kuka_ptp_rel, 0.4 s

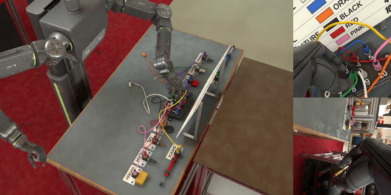R joints 50 121 -130 112 -106 -42 123, 156 -555 120, 44 -55 -71, 78 62 0, 12, tips 13 22 105, 13 57 105, 6 36 62, -8 34 56, -18 33 50. L joints 59 36 -87 103 32 -67 84, 512 82 87, -8 -13 -99, -99 -8 10, 10, tips 12 -24 105, 13 -55 105, 6 -37 63, -8 -34 56, -18 -33 50. Torso joints 760. Base. Camera 900 -897 1381, -31 55 -78, 89 46 -3

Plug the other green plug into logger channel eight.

R: PTP_REL {A1 0.15, A2 -0.11, A3 -0.23, A4 -0.07, A5 0.09, A6 -0.09, A7 -0.16}
R: GRIP(12.5)
L: PTP_REL {A1 0.63, A2 -1.89, A3 -1.29, A4 -2.95, A5 0.37, A6 -0.02, A7 -0.60}
L: GRIP(9.4)
SET_torso({t1 1.0})
